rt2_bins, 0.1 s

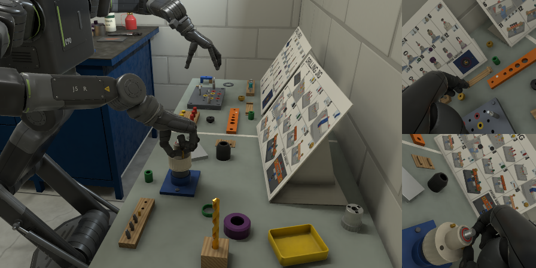R 453 -274 899, 18 -9 -98, 84 53 10, 0, tips 18 37 106, 19 54 108, 7 45 65, -10 42 58, -22 41 52. L 429 271 972, 0 0 -100, -100 0 0, 96, tips 15 12 123, 21 -106 124, 4 -106 125, -13 -107 122, -28 -104 102. Base. Camera 589 -980 1334, -12 88 -46, 99 13 -1

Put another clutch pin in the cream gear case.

0 128 128 127 128 128 128 255 128 128 128 128 128 128 128 128 128 128 128 128 128 128 128 128 128 128 128 128 128 0 128 128 128 128 128 128 128 128 128 128 128 128 128 128 128 128 128 128
